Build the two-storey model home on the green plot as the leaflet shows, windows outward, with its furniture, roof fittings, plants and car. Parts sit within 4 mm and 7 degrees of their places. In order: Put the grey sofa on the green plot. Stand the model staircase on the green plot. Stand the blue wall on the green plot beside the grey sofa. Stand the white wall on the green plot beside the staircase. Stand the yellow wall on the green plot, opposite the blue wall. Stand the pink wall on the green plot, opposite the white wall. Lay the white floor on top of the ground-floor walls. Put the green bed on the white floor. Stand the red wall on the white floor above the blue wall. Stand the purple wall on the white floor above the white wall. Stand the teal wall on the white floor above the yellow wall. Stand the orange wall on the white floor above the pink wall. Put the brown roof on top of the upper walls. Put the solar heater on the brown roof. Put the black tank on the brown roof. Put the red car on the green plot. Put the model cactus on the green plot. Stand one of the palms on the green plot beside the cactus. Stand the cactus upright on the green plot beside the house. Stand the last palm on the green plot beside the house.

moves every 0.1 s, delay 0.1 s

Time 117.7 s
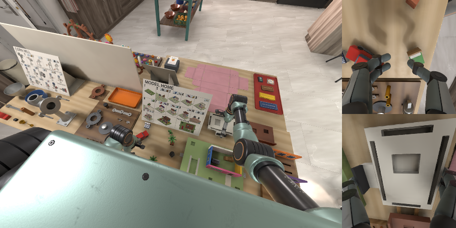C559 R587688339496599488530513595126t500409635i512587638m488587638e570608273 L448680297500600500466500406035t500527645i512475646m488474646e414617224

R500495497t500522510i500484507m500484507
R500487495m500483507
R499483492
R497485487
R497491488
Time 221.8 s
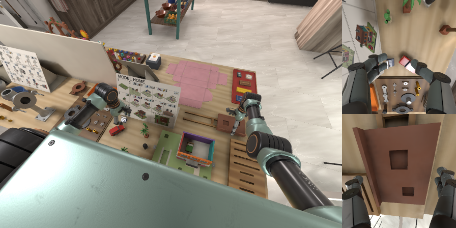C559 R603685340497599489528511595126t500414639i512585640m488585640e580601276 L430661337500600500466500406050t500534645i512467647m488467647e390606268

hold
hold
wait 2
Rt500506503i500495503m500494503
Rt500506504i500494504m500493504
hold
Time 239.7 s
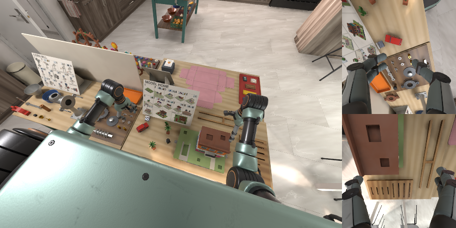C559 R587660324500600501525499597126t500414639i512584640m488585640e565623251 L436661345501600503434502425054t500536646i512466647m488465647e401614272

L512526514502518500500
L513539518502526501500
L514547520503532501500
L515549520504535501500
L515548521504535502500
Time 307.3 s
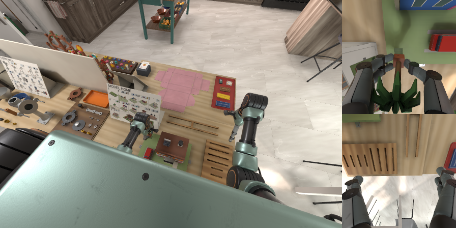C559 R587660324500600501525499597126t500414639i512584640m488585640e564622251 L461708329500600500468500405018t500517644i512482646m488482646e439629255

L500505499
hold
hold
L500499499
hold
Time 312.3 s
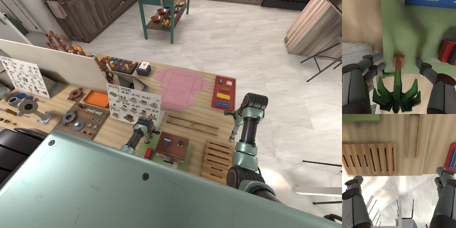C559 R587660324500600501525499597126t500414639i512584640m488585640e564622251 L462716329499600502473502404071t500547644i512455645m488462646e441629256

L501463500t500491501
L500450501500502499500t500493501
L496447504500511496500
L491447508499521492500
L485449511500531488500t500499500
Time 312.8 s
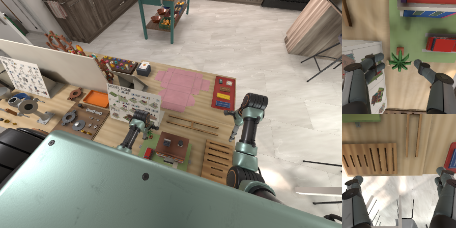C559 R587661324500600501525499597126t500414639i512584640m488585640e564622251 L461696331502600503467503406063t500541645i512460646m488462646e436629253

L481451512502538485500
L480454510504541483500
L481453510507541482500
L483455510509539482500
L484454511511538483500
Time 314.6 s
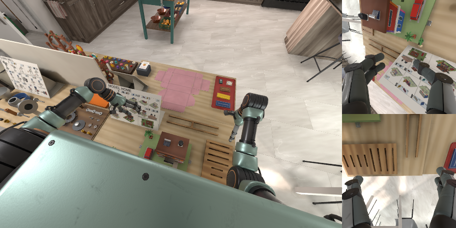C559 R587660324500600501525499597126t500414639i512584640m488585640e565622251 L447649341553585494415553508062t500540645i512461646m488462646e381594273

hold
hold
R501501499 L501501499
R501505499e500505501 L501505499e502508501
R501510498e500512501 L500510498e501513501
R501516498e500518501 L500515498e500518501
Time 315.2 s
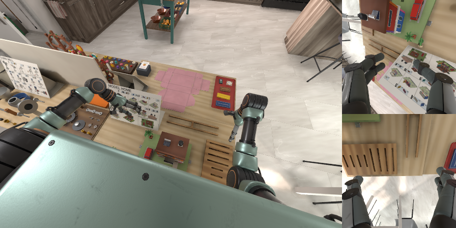C559 R587661324500600501525499597126t500414639i512584640m488585640e565622251 L447650340553585494415553508062t500540645i512461646m488462646e381594273

R500521499e500520501 L501520499e502523500
R500525499e500521500 L501524499e505527499
R501524499e500520500 L500524498e504527499
R501521499e500520500 L500521498e502523500
R501519498e500520501 L500519499e501522501
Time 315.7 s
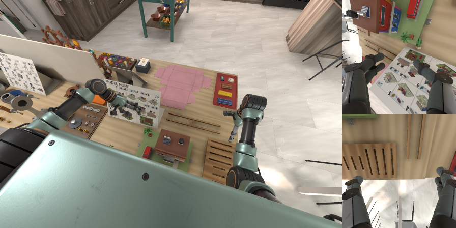C559 R587662324500600501525499597126t500414639i512584640m488585640e565623250 L447651340553585494415553507062t500540645i512461646m488462646e382595272

R500519498e500520501 L500519499e501522501
R500520499e500520501 L501519499e502522501
R500521499e500520501 L501520498e502523500
R501519499e501520501 L501518498e501521501
R501518499e501520501 L500517499e500520501
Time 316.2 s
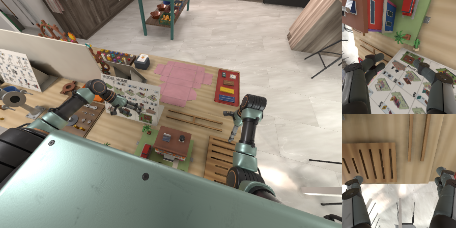C559 R587662324500600501525499597126t500414639i512584640m488585640e564623250 L447651340552585494415553507062t500540645i512461646m488462646e382596272

R501518499e500520501 L500518499e501521501
R500519499e500520501 L500519499e502522500
R500519499e500520501 L501519498e501522500
R501519498e500520501 L501519498e501522501
R501519498e501520501 L500519499e501522501
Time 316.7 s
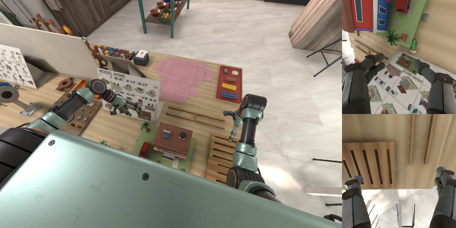C559 R587662324500600501525499597126t500414639i512584640m488585640e564622251 L447651340553585494415553507062t500540645i512461646m488462646e382595272

R501520499e500521501 L500518499e501522501
R500516499e500520502 L500514499e498518502
R500510499e500516502 L500510498e498513502
hold
hold
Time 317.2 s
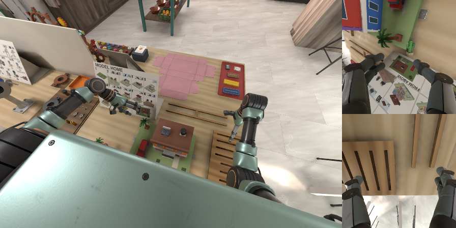C559 R587660324500600501525499597126t500414639i512584640m488585640e564622251 L447649340552585494415553507062t500540645i512461646m488462646e381594273

hold
hold
hold
R501500499 L501510499t500497500i500503500m500503500
L500521499t500488500i500512500m500512500
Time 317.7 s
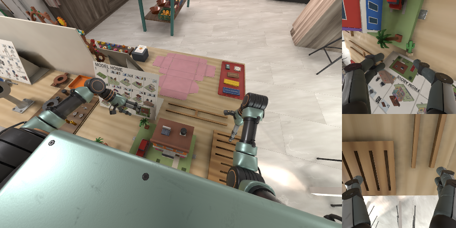C559 R587660324500600501525499597126t500414639i512584640m488585640e564622251 L447649340552585494415553507062t500540645i512461646m488462646e381594273

L501530499
L502534499t500488500i500512500m500512500
L503529499500500501500t500497500i500502500m500502500
L502520499t500491498i500507499m500507499
L501511499t500499500i500501500m500500501
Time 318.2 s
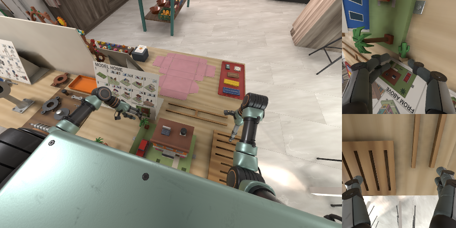C559 R587660324500600501525499597126t500414639i512584640m488585640e565622251 L447665340553585494415553507036t500527645i512473646m488474646e390606270

L500505499t500492498i500507499m500506499
L500502499t500500501i500502501m500501501
Lt500494499i500505499m500505499
Lt500502501i500499500m500499500
Li500499500m500499500
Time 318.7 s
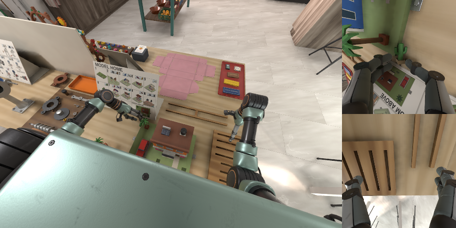C559 R587660324500600501525499597126t500414639i512584640m488585640e565622251 L447668340552585494415552507026t500521645i512478646m488478646e393608269

hold
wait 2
L504504498
L508510497
L509511497
L508509498
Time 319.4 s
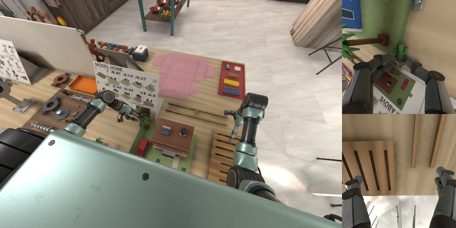C559 R587660324500600501525499597126t500414639i512584640m488585640e565622251 L449671340552585494415552507029t500524645i512477646m488477646e395610269

L505505498
L502503498
L501501499
L501500499
hold
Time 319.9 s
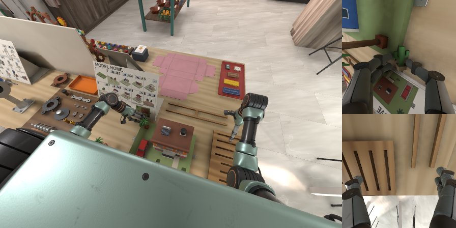C559 R587660324500600501525499597126t500414639i512584640m488585640e565622251 L451674340552585494415552507029t500524645i512477646m488477646e398613268

hold
hold
L501500499
L502501499
L502501499
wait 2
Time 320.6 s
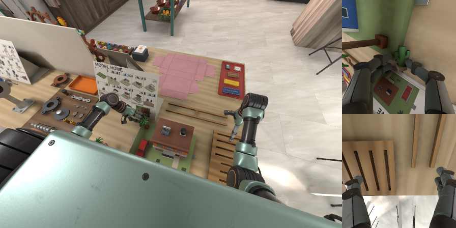C559 R587660324500600501525499597126t500414639i512584640m488585640e565622251 L452674340552585494415552507029t500523645i512477646m488477646e399613268

Lt500498501i500504500m500504500
Lt500497501
Lt500496500i500504500m500504500
Lt500496500i500504500m500504500
L500499499t500495500i500499500m500504500
Li500499500m500504500
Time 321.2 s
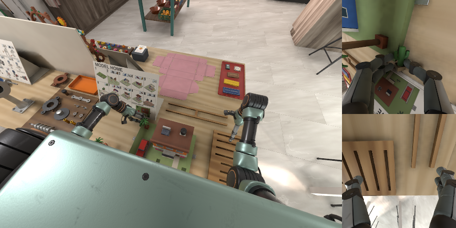C559 R587660324500600501525499597126t500414639i512584640m488585640e564622251 L452675340552585494415552507020t500518645i512481646m488482646e399614268

Lt500496500m500504500
Lt500495500m500504500
Lt500499500m500501500
Lt500497499i500503500m500503499
Lt500494497i500505499m500505498
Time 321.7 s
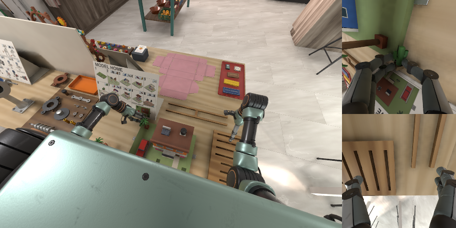C559 R587660324500600501525499597126t500414639i512584640m488585640e565622251 L452675340552585494415552507016t500515646i512480646m488484647e399613268

Lt500494497
Lt500496498i500503499m500504499
Lt500497499i500504499m500504499
L497500499
L493500500
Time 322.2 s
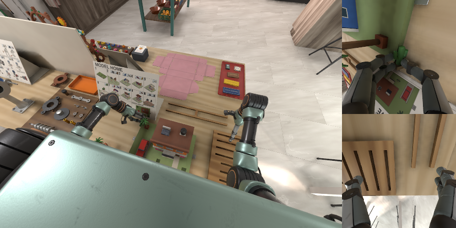C559 R587660324500600501525499597126t500414639i512584640m488585640e564622251 L452675340552585494415552507012t500513645i512481646m488485646e399613268

L489500500
L486501499t500497499
L485501499
L485501499
L485501499
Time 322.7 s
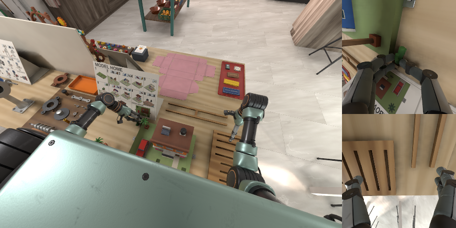C559 R587661324500600501525499597126t500414639i512584640m488585640e564622251 L445674340552585494415553507008t500509644i512483646m488484647e395610269

L484501498
L485502499
L487502499
L490502499
L494501499
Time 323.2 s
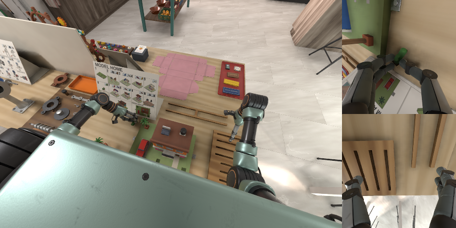C559 R587661324500600501525499597126t500414639i512584640m488585640e564622251 L438674340553585494415553508009t500509644i512483646m488483647e390606269

L497501499
hold
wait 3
Lt500506501i500497499m500505498
hold
Lt500506501
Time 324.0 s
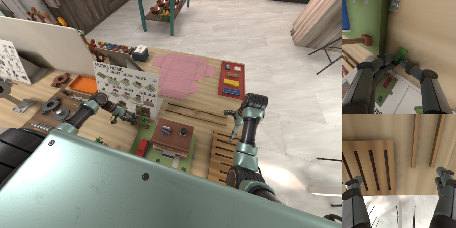C559 R587660324500600501525499597126t500414639i512584640m488585640e564622251 L438675340552585494415553508012t500511644i512482645m488482647e390606269

Lt500506501i500496500m500506499
Lt500506501i500495501
Li500495501
Lm500505499
hold
hold
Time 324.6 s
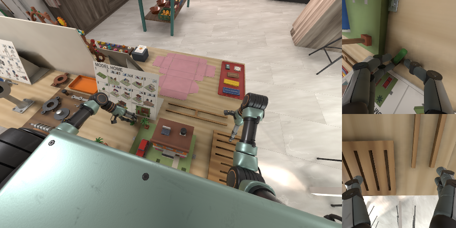C559 R587660324500600501525499597126t500414639i512584640m488585640e564622251 L438675340552585494415553508024t500520645i512476646m488482647e390606269

L500500499
L500498499
L499493499m500504499
L499486499501501500500
L499479497506503499500
L498478495512506499500
L498485493520512499500
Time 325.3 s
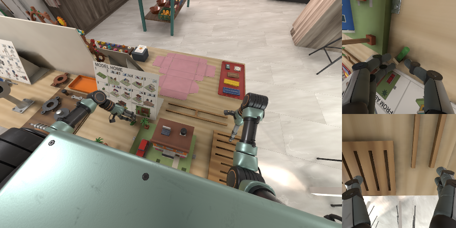C559 R587660324500600501525499597126t500414639i512584640m488585640e565622251 L437669340552585496416552511022t500520645i512476646m488485646e385601268

L498493492526516498500i500500501
L498498491529517499500
L497501491531517501500
L498505491531516502500
L498508492530515503500
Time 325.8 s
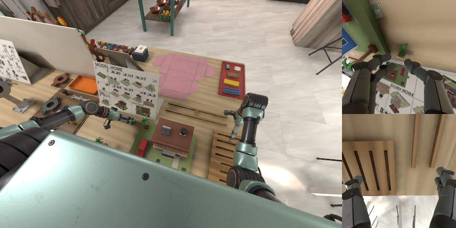C559 R587660324500600501525499597126t500414639i512584640m488585640e565622251 L436666337555581521425537555022t500520645i512475647m488485646e371578265

L498507494525512504500
L498504496519509504500
L498502497512506502500
L499501497505502501500
hold
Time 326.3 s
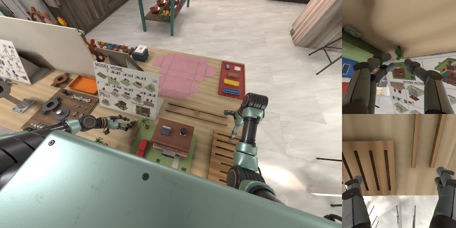C559 R587660324500600501525499597126t500414639i512584640m488585640e565622251 L434670335557571540438505578022t500520645i512476647m488485646e369577259

hold
hold
L501499500501501500500
hold
L501499499500500500500
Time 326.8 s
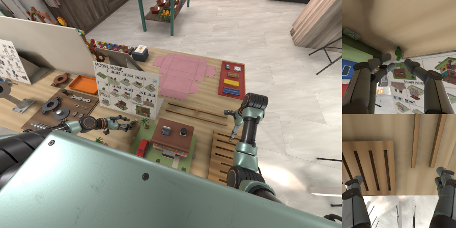C559 R587660324500600501525499597126t500414639i512584640m488585640e565622251 L434670335557571541439503579022t500520645i512476647m488485646e370577258

hold
hold
L502505501501500499500t500503500i500502500m500493500
L504512502502500498500
L505512502502500498500i500502500m500493500
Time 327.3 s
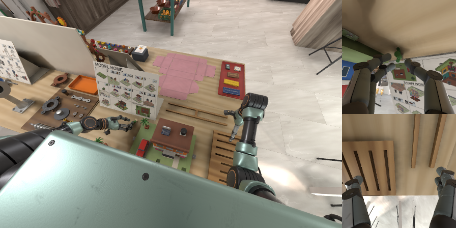C559 R587660324500600501525499597126t500414639i512584640m488585640e565622251 L435672335558570542439504579024t500521645i512476647m488483646e371580256

L504509501
L503505501
L502502500
L502500499
hold
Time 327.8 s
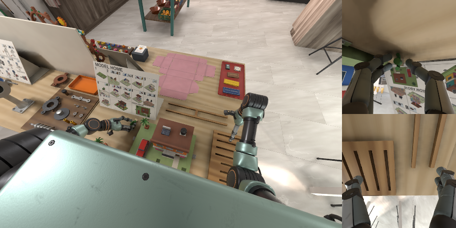C559 R587661324500600501525499597126t500414639i512584640m488585640e565622251 L437676336559569543439503579028t500523645i512478647m488478646e376591251

hold
L500500499
hold
L500500499501500500500
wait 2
L500499498500500500500
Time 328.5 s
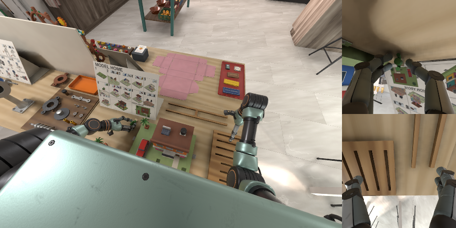C559 R587660324500600501525499597126t500414639i512584640m488585640e565622251 L437676336559568543439503579028t500523645i512478646m488478646e376591251

hold
L501499499i500499500
hold
hold
hold
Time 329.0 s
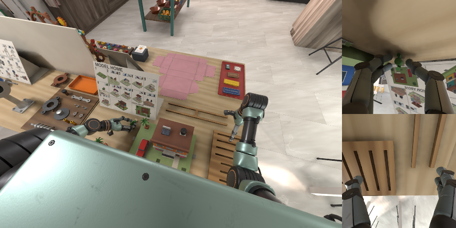C559 R587660324500600501525499597126t500414639i512584640m488585640e565622251 L437676336559568543439503579028t500523645i512478646m488478646e376591251

Li500499501
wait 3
Lt500495500i500505500m500505500
hold
Lt500495500i500506500
L500499500t500495500i500506500m500505500
Lt500495500i500506500m500505500
Lt500495500i500506499m500505500
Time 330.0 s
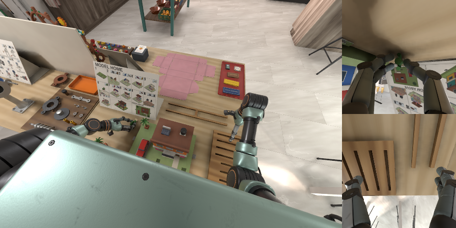C559 R587660324500600501525499597126t500414639i512584640m488585640e565622251 L437676336559568543439503579017t500518645i512483647m488483646e376591251

Lt500495500i500506499m500505500
Lt500495500i500506499m500505500
Lt500499500i500501500m500505500
Lt500498499i500502499m500501499
Lt500493497i500505498m500504498
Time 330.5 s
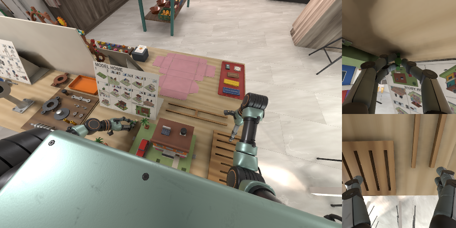C559 R587660324500600501525499597126t500414639i512584640m488585640e565622251 L437676336559568543439503579008t500513646i512488647m488489647e376591251

Lt500488495i500508497m500506497
Lt500487494i500509496m500508496
Li500510496
Lm500509497
Lt500492497i500507498m500506498
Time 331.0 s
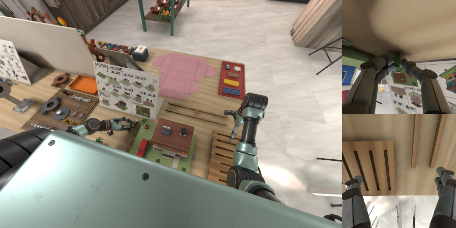C559 R587660324500600501525499597126t500414639i512584640m488585640e565622251 L437676336559568543439503579005t500511645i512488646m488489646e376591251

hold
R500498499 L501497499
R500494499e500495500 L501493499e500495500
R501488499e500488500 L500488499e501490500
R501483499e500482500 L500482499e501484499
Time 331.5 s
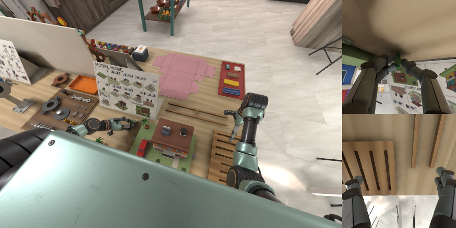C559 R587660324500600501525499597126t500414639i512584640m488585640e565622251 L437676336559568543439503579006t500512645i512488647m488489646e376590251

R501478498e500479501 L501477498e500479500
R501473498e500478502 L501473498e497473503
R500474499e500479502 L500474499e497474503
R500478499e500479501 L500478499e499479501
R500479499e500479501 L501478499e501480500
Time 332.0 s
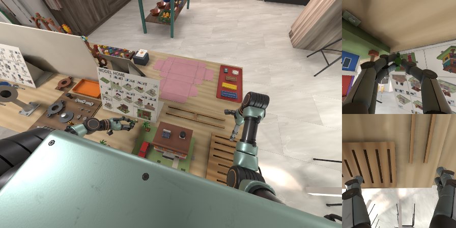C559 R587659324500600501525499597126t500414639i512584640m488585640e565622252 L437674336559568543439503579006t500512645i512488647m488489646e375589252

R501479499e500479500 L501478499e501481500
R501479499e500479501 L501478499e500480500
R501479499e500479501 L500478499e500480500
R501479499e500479500 L500479498e500480500
R501479499e500479500 L500478498e500480500
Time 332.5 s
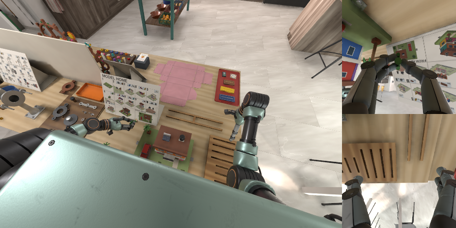C559 R587659324500600501525499597126t500414639i512584640m488585640e565622252 L437674336559568543439503579006t500512645i512488647m488489646e375589252

R501479498e500479500 L501479499e501481499
R500479498e500480500 L501479499e501481500
R500480499e500480500 L500479499e501481500
R501479499e500479501 L500478499e501480500
R501479499e500479500 L501479499e501481499
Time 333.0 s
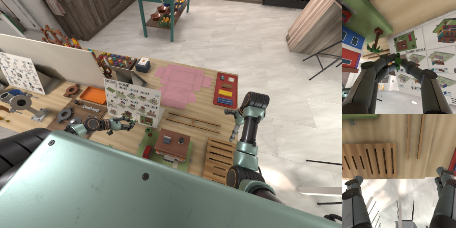C559 R587659324500600501525499597126t500414639i512584640m488585640e565622251 L437674336559568543439503579006t500512645i512488647m488489646e375589252

R501480499e500480500 L501480498e501482499
R500484499e500480499 L501483498e504486497
R500489498e500484499 L500488499e505492497
hold
hold
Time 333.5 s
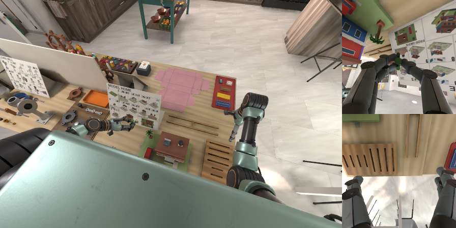C559 R587660324500600501525499597126t500414639i512584640m488585640e565622251 L437676336559568543439503579006t500512645i512488647m488489646e376591251

R501499499
hold
hold
L503500491496497498500
L505503482491493496500
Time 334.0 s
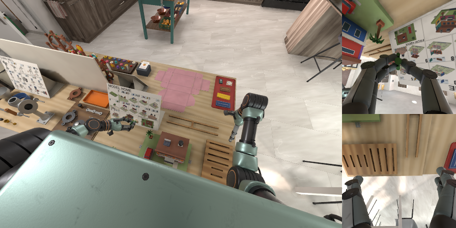C559 R587661324500600501525499597126t500414639i512584640m488585640e565622251 L437676336559568543439503579006t500512645i512488647m488489646e376591250

L507505472485489494500
L509507464480486493500
L511510458477483492500
L512512456475480491500
L514512456473478492500
